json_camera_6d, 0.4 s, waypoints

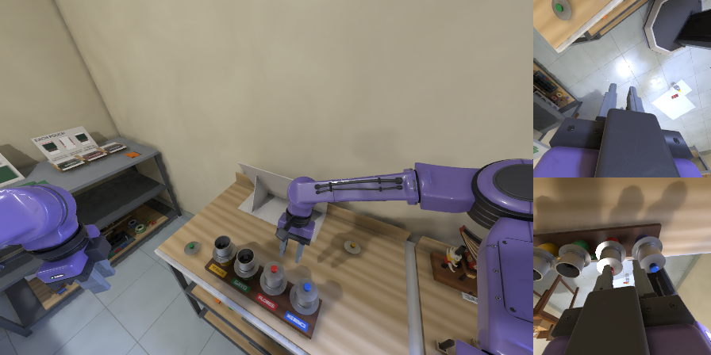R 72 229 553, -10 91 40, 92 24 -32, 38. L -354 221 398, 0 81 58, 32 55 -77, 21. Base. Camera 714, 0 -81 -58
{"right": {"position": [0.072, 0.229, 0.553], "rotation": [0.390, -0.334, 0.858, 0.916, 0.240, -0.323], "gripper": 0.038}, "left": {"position": [-0.354, 0.221, 0.398], "rotation": [0.948, -0.184, 0.258, 0.317, 0.554, -0.770], "gripper": 0.021}, "base": [0.000, 0.000, 0.000]}

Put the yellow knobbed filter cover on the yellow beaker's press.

{"right": {"position": [0.219, 0.212, 0.631], "rotation": [0.269, -0.455, 0.849, 0.962, 0.159, -0.220], "gripper": 0.042}, "left": {"position": [-0.353, 0.221, 0.398], "rotation": [0.948, -0.183, 0.259, 0.317, 0.554, -0.770], "gripper": 0.021}, "base": [0.000, 0.000, 0.000]}
